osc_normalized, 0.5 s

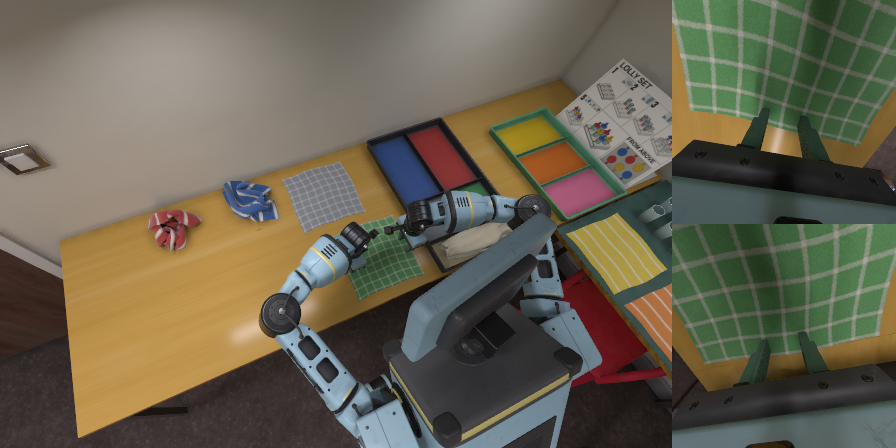R 518 -119 835, 0 0 -100, 100 0 0, 40. L 525 93 835, 0 0 -100, -100 0 0, 40. Base. Camera 172 353 1943, 41 -22 -89, -41 -91 4

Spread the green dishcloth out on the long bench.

[0.000, 0.000, -0.021, 0.000, 0.000, 0.000, 0.26, 0.001, 0.000, -0.027, 0.000, 0.000, 0.000, 0.27, 0.000, 0.000, 0.000]
